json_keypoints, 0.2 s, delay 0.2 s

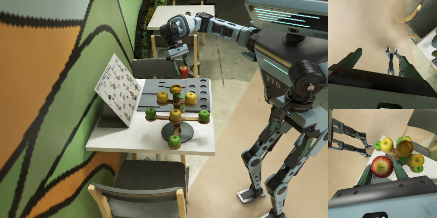R 450 -309 1071, -11 48 -87, 98 21 -1, 55. L 435 350 1176, 0 0 -100, 0 -100 0, 110. Base. Camera 963 743 1749, -28 -74 -61, -92 39 -5
{"right": {"points": [463.7, -367.2, 1175.8, 413.8, -317.1, 1071.9, 486.9, -301.7, 1071.0]}, "left": {"points": [435.2, 349.6, 1296.3, 435.2, 284.7, 1176.3, 435.0, 414.7, 1176.3]}, "base": [0.0, 0.0, 0.000]}

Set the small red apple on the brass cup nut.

{"right": {"points": [492.2, -342.8, 1187.0, 448.6, -289.8, 1083.3, 512.9, -278.1, 1082.9]}, "left": {"points": [435.2, 349.7, 1296.4, 435.2, 284.6, 1176.5, 435.0, 414.6, 1176.3]}}
